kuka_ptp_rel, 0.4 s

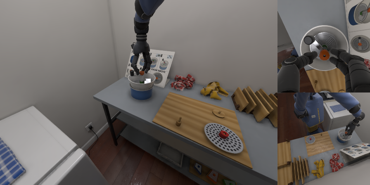R joints 155 -11 -147 93 -11 60 -121, 714 158 189, -1 -2 -100, 83 -56 0, 39, tips 0 -31 176, 15 29 178, -15 30 178. Torso joints 455. Base. Head 15 35. Camera 140 22 428, 79 21 -58, 26 -97 0

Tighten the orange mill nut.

PTP_REL {A1 -0.29, A2 0.50, A3 0.97, A4 0.45, A5 -2.08, A6 -0.71, A7 -17.34}
GRIP(38.3)
